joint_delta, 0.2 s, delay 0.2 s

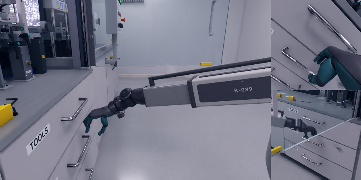R joints -12 75 167 49 -35 -63, 767 260 168, 22 20 -95, 68 67 30, 43, tips 15 18 122, 21 75 123, 4 75 123, -12 76 120, -27 78 107. Torso joints 355. Camera 92 663 597, 68 -68 -29, -71 -71 0

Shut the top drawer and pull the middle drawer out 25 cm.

R454452521582574438498t500502500i500500500r500500500l500500500
